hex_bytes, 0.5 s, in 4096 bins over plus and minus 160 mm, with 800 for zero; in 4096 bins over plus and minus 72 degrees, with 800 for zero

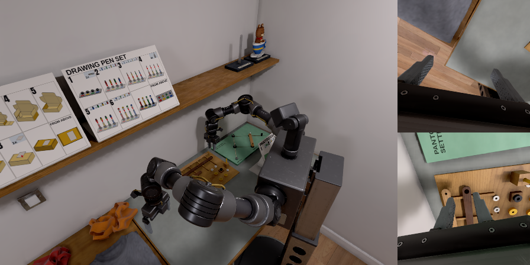R 55 1096 1284, 1 100 0, 75 -1 -66, 35. L -197 840 545, 0 100 0, 49 0 87, 110. Base. Camera 1201, -2 59 80, 100 4 0

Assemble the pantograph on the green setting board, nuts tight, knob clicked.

38464382A806804880AEB800800800800800800000800800800
